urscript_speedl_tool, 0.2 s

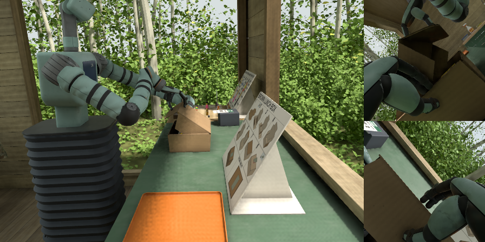R -33 259 1360, 19 98 0, 98 -19 3, 50, tips 13 8 104, 17 71 106, 3 70 105. L 12 355 1487, 5 70 -71, -4 72 70, 17, tips 13 -25 105, 18 -54 105, 3 -56 106. Base. Camera 434, -1 24 97, 100 6 0

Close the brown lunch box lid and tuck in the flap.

speedl(in_tool([0.001, 0.001, 0.025, -0.67, 0.02, 0.01]), a=5) # right
rq_move(98) # right
set_thumb([-0.005, -0.001, 0.000]) # right
set_index([0.000, 0.000, 0.000]) # right
set_middle([0.000, 0.000, 0.000]) # right
speedl(in_tool([0.000, 0.000, 0.000, 0.00, 0.00, 0.00]), a=5) # left
rq_move(247) # left
set_thumb([0.000, 0.000, 0.000]) # left
set_index([0.000, 0.000, 0.000]) # left
set_middle([0.000, 0.000, 0.000]) # left
set_base([0.000, 0.000, 0.00])
